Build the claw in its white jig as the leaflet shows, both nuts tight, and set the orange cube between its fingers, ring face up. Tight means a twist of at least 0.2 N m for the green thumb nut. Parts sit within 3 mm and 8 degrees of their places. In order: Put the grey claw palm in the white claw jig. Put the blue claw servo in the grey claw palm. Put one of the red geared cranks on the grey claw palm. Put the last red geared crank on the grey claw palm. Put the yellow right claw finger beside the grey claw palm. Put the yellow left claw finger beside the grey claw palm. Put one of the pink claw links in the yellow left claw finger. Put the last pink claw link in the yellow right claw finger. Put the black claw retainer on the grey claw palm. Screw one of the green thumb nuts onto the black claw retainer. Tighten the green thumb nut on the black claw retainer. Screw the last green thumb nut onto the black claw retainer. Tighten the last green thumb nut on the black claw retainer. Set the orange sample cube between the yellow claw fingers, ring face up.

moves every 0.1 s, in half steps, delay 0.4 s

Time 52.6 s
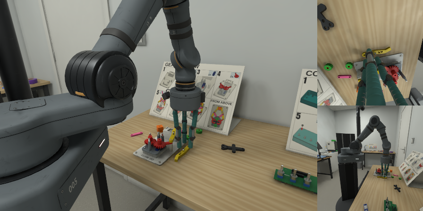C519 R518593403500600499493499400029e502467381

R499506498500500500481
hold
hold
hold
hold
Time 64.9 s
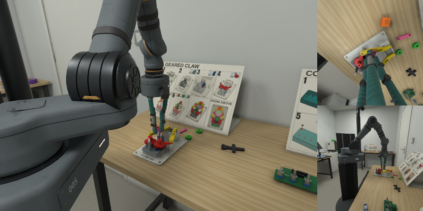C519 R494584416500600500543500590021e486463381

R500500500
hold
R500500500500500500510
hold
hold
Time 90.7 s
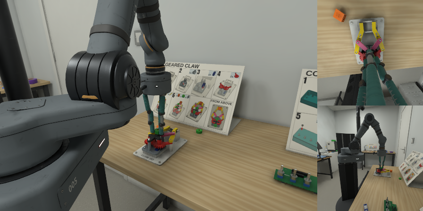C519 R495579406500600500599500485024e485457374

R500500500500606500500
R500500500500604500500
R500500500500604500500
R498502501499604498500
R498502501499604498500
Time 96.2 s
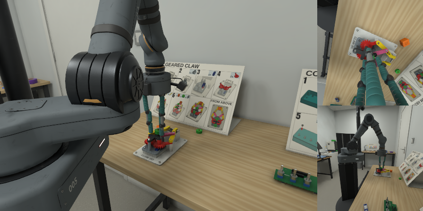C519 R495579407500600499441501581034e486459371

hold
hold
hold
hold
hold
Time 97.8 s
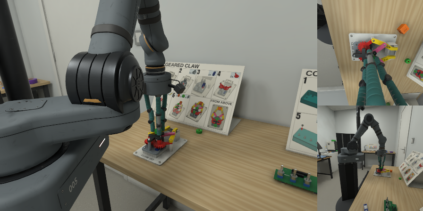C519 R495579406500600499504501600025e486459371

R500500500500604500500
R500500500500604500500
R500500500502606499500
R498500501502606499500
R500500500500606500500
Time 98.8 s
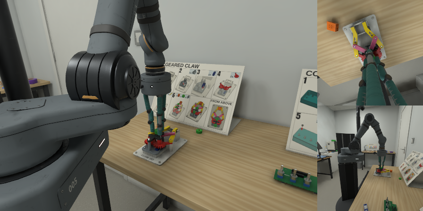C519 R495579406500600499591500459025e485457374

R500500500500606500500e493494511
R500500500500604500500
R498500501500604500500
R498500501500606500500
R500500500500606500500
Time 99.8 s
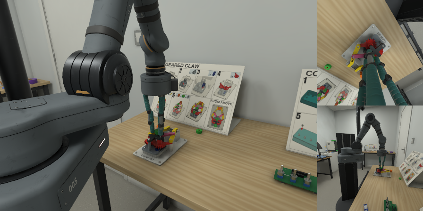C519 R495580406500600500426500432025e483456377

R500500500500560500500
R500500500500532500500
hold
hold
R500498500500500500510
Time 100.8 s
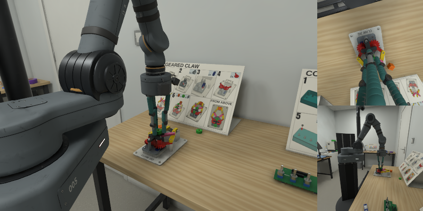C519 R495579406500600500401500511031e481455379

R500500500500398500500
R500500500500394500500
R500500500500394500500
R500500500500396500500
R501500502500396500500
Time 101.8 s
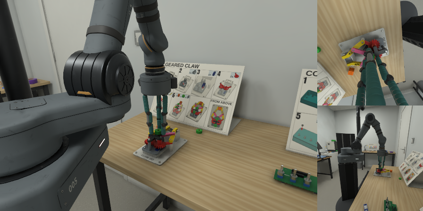C519 R495579407500600500500500400034e483456376

R500500500500396500500
R500500500500396500500
R500500500500396500500
R500500500500394500500
R500500500498396501500
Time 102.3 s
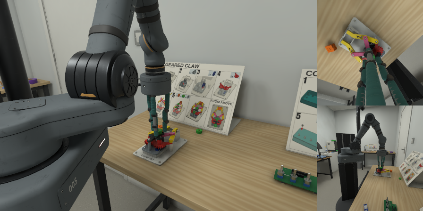C519 R495579406500600500583500445034e485457374

R500500500498394501500
R500500500500396500500
R500500500500394500500
R500500500500394500500
R500500500500396500500
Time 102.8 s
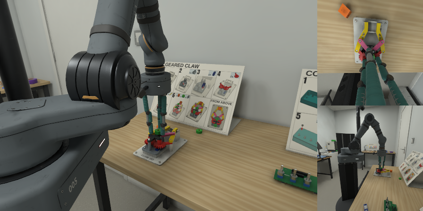C519 R495579406500600499592500538034e485458373

R500500500500396500500
R500500500498394501500
R500500500498394501500
R500500500500400500500
R500500500500416500500
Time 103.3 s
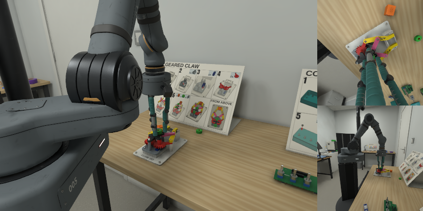C519 R495579406500600500529500596034e486458372

R500500500500438500500
R501500502500468500500
hold
hold
R500500500500500500476
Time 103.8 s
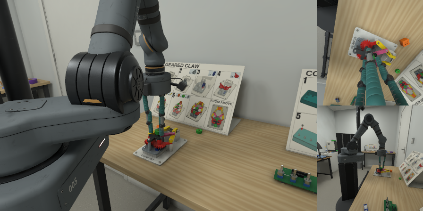C519 R495579406500600499442501581034e486459371

hold
hold
hold
hold
hold
hold
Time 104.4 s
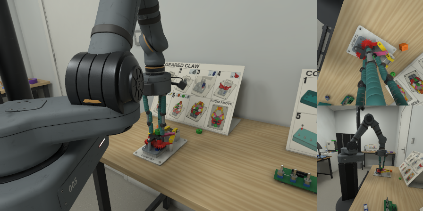C519 R495579407500600499438501578026e486459371

hold
R500500500500522500500
R500500500501548502500
R500500500501574502500
R500500500500594500500
R498500501500604500500
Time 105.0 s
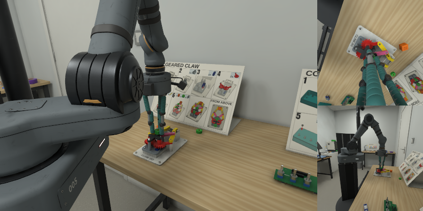C519 R495579406500600499439501580024e486459371

R500500500500604500500
R500500500500604500500
R500500500500606500500
R500500500500604500500
R500500500500604500500
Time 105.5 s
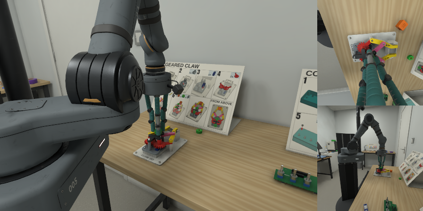C519 R495579406500600499514501599024e486459372

R500500500500606500500
R498500501500606500500
R498500501502604499500
R500500500502606499500
R500500500500604500500
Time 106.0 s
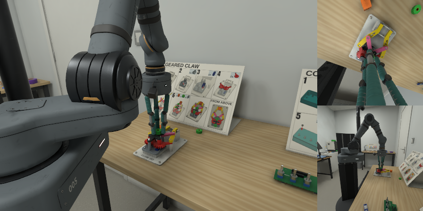C519 R495579406500600499590500543024e486458373

R500500500501604502500
R500500500500606500500
R500500500500606500500
R498500501500604500500
R500500500500606500500
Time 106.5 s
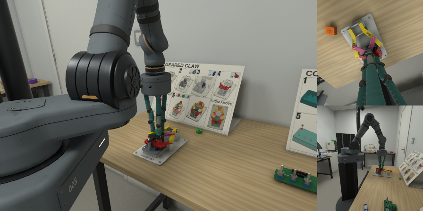C519 R495579406500600499586500450024e485457374

R500500500500606500500
R500500500500606500500
R500500500500606500500
R500500500500606500500
R500500500500606500500
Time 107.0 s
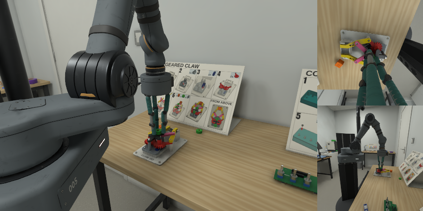C519 R495580406500600499506499400024e484457375

R500500500500604500500
R500500500500606500500
R500500500500602500500
R500500500500582500500
R500500500500560500500
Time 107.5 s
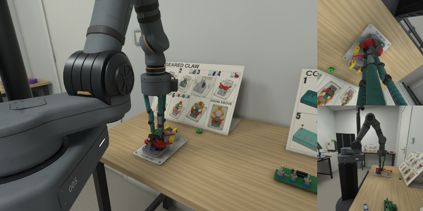C519 R495580406499600500420499440024e483456377

R498500501500532500500
hold
R500500500500502500500
hold
hold
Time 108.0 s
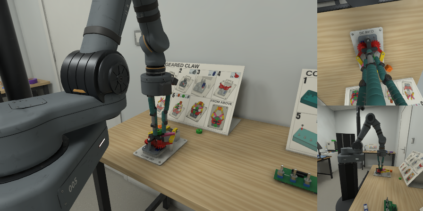C519 R495580406500600500400500510024e482455378

R500500500500500500510
R500500500500496500500
R500500500500478500500
R500500500500454500500
R500500500500426500500
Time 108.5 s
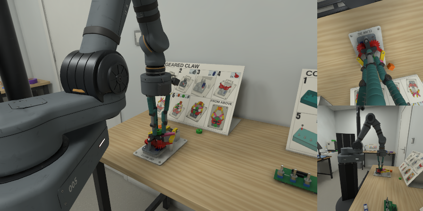C519 R495580406500600500401500512025e482455378

R500500500500406500500
R500500500500396500500
R500500500500396500500
R501500502500394500500
R500500500500394500500
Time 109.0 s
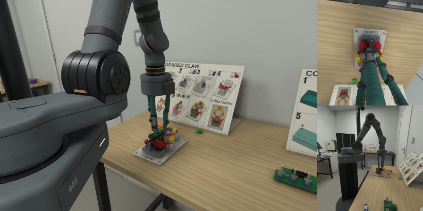C519 R495580406500600500405500470034e483455378

R500500500500394500500
R500500500500394500500
R500500500500396500500
R500500500501396502500
R500500500499394503500
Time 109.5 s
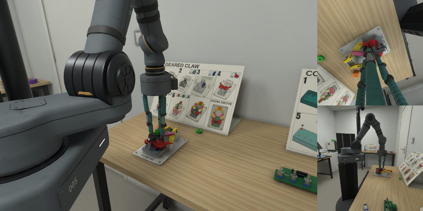C519 R495580406500600499482500402034e484456376

R500500500500394500500
R500500500500394500500
R500500500500396500500
R500500500500396500500
R500500500500394500500
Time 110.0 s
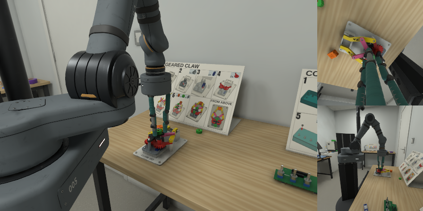C519 R495580407500600500572500430034e485457374

R500500500498394501500
R500500500498394501500
R500500500500394500500
R500500500500394500500
R500500500500394500500
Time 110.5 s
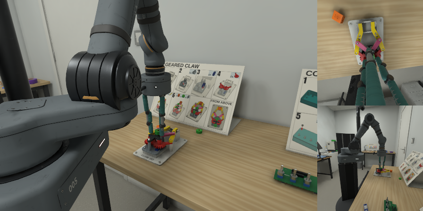C519 R495580406500600499598500521034e486458373

R500500500500396500500
R500500500500396500500
R500500500500394500500
R500500500498394501500
R500500500498398501500
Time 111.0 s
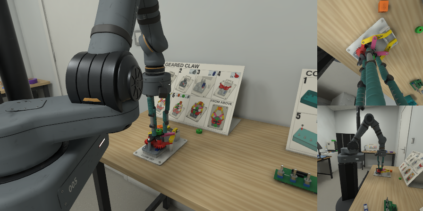C519 R495580406500600500536500593034e486459372

R500500500500418500500
R500500500500440500500
R500500500500468500500
hold
hold
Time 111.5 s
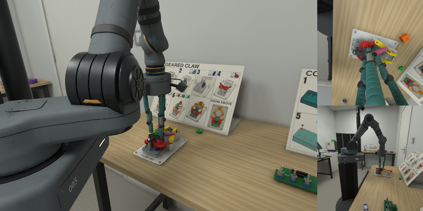C519 R495580406500600499448501585034e486459371

R500500500500500500476
hold
hold
hold
R500500500
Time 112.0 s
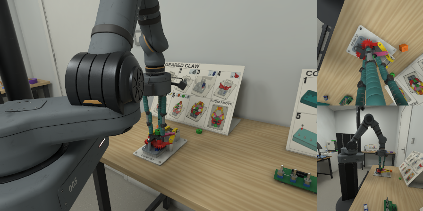C519 R495580406500600499436501577034e486459371

hold
hold
hold
R500500500500522500500
R500500500500548500500
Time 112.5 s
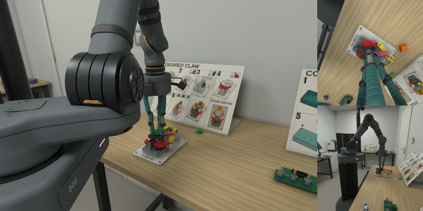C519 R495580406500600499436501577025e486459371

R500500500500574500500
R500500500500594500500
R500500500500604500500
R500500500500604500500
R500500500500606500500
R500500500500604500500
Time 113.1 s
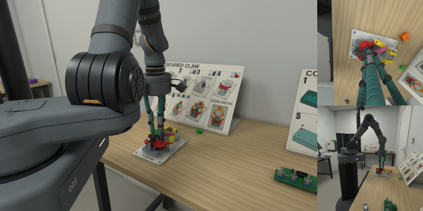C519 R495580406500600499473501596025e486459371

R500500500500606500500
R500500500501606502500e497492511
R500500500501606502500
R498500501500604500500
R498500501499604498500
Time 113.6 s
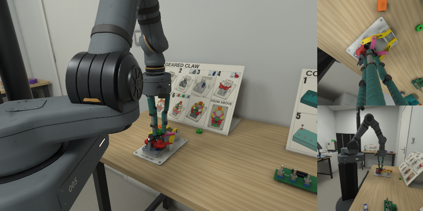C519 R495580406500600499572500570025e486459372

R500500500500606500500
R500500500501606502500
R500500500500604500500
R500500500500604500500
R498500501500606500500
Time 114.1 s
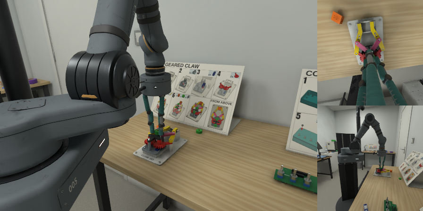C519 R495580406500600500598500479025e485457374

R500500500500606500500
R500500500500604500500
R500500500500606500500
R500500500500604500500
R500500500500606500500
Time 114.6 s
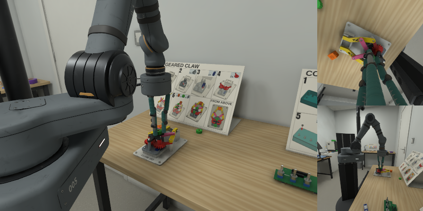C519 R495580406500600499537499407025e484456376

R498500501500606500500
R498500501500604500500
R500500500500606500500
R500500500500606500500
R500500500500602500500
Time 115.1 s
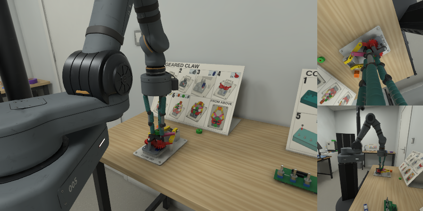C519 R495580406500600499443499418025e483456378

R500500500500582500500
R500500500499558498500
R500500500499532498500
R500500500500512500500
hold
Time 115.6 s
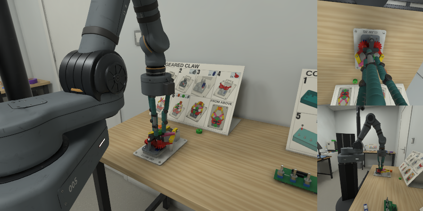C519 R495580406499600500400499495025e481455379

hold
R500500500500500500510
R500500500500496500509
R500500500500476500500
R500500500500452500500
